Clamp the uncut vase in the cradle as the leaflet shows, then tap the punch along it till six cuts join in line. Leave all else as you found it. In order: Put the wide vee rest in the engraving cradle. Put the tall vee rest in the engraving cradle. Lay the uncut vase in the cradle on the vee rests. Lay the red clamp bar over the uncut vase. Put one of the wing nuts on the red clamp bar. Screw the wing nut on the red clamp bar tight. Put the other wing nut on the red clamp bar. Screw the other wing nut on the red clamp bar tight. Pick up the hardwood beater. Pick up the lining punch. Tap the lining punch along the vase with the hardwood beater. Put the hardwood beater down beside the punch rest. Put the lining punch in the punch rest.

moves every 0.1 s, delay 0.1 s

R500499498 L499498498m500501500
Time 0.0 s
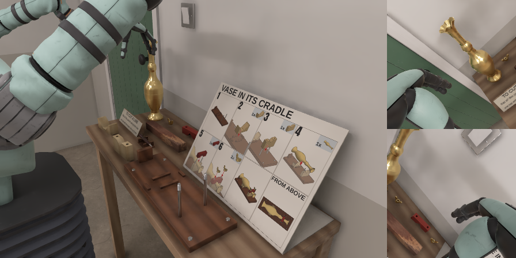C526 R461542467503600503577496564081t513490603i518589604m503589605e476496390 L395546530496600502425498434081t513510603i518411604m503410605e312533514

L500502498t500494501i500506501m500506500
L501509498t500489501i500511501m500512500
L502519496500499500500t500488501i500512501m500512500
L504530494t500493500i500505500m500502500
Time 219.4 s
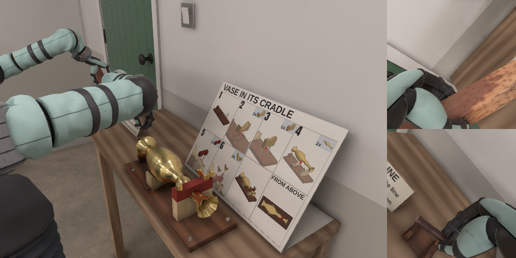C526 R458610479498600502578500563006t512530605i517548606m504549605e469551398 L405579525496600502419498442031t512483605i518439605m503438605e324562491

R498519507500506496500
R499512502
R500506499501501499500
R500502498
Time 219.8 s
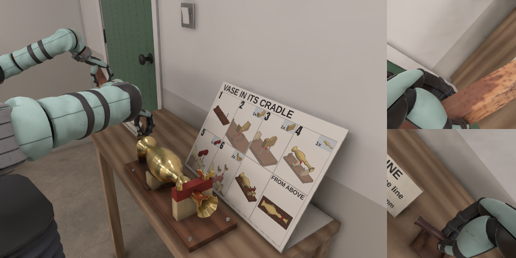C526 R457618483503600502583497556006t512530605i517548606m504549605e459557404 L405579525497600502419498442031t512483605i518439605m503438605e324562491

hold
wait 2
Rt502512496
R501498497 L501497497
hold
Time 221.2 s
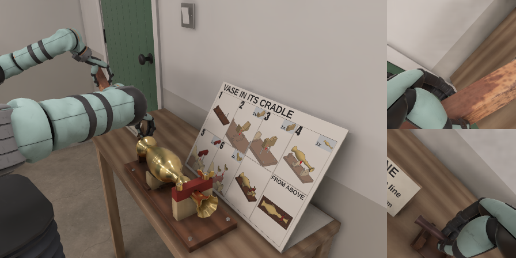C526 R458621482499600509584496553006t513530605i517548606m504549605e463559401 L406579525497600502419498442031t513483605i518439605m504438605e324562491

R501507497504501502500
R499504498
R499502498
hold
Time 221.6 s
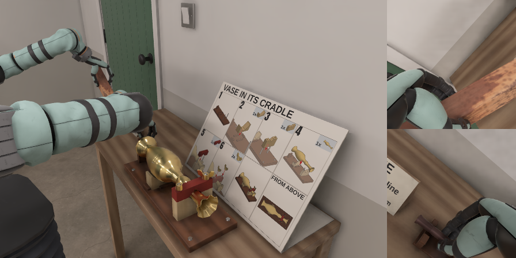C526 R458625481495599516586496552006t513530605i517548606m504549605e465562399 L406579525497600502419498442031t513483605i518439605m504438605e324562491

hold
hold
Rt500506498i500496498m500498499
Rt499500500i500500501m500500501
Rt500499500i500501500m500501500
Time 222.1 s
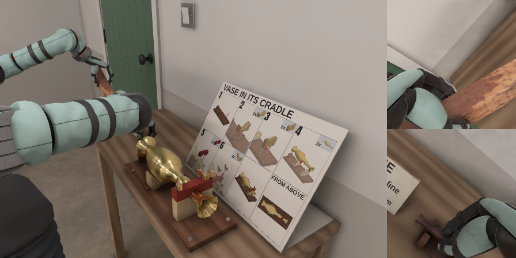C526 R458625481495599516586496552006t513530605i517548605m504549605e465562399 L406579525497600502419498442031t513483605i518439605m504438605e324562491

Rt500498500i500502500m500502500
Rt500498500i500502499m500502499
Rt500497500i500503500m500503500
Rt500494500i500507500m500506500
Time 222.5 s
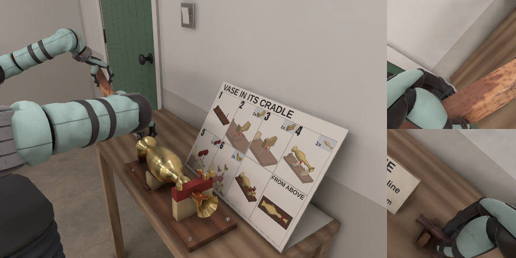C526 R458625481495599516586496552011t513527605i517550606m504550606e465562399 L406579525497600502419498442031t513483605i518439605m504438605e324562491

Rt500495500
hold
hold
hold
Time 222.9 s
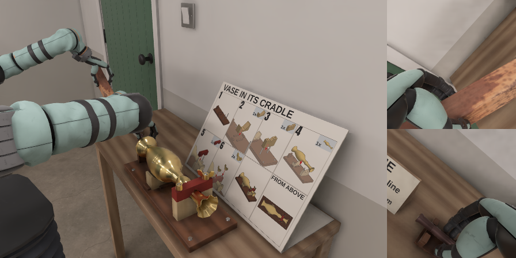C526 R458625481495599516586496552022t513522605i517556606m504556606e465562399 L406579525497600502419498442031t513483605i518439605m504438605e324562491

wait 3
R500497498
R500495499
R500490499
R501485498
